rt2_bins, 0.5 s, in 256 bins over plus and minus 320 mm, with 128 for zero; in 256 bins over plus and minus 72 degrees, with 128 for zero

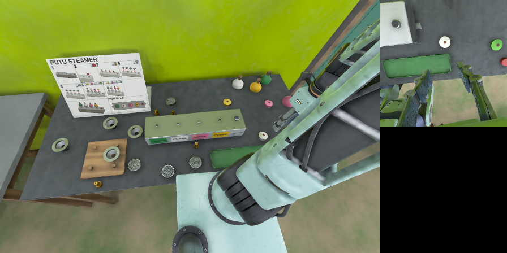R 264 -261 1012, 0 0 -100, 19 -98 0, 60. Base. Head -4 60. Camera -14 130 1530, 50 -4 -87, -8 -100 0

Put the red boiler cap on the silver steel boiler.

0 123 104 128 128 128 129 159 128 128 128 128 128
